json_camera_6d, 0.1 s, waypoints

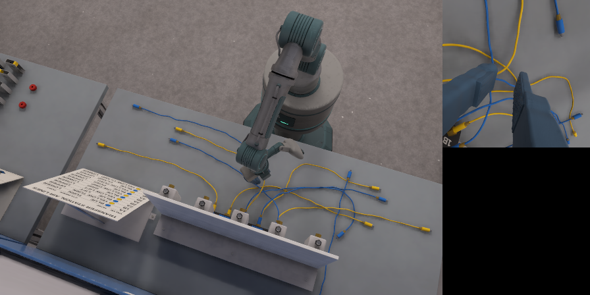R 156 95 1386, 26 28 92, 82 -56 -6, 26. Base. Camera 1437, -5 -37 -93
{"arm": {"position": [0.156, 0.095, 1.386], "rotation": [-0.503, -0.778, 0.376, 0.824, -0.563, -0.062], "gripper": 0.026}, "base": [0.000, 0.000, 0.000]}

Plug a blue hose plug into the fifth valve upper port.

{"arm": {"position": [0.158, 0.080, 1.396], "rotation": [-0.587, -0.729, 0.351, 0.765, -0.642, -0.052], "gripper": 0.026}, "base": [0.001, 0.000, 0.000]}
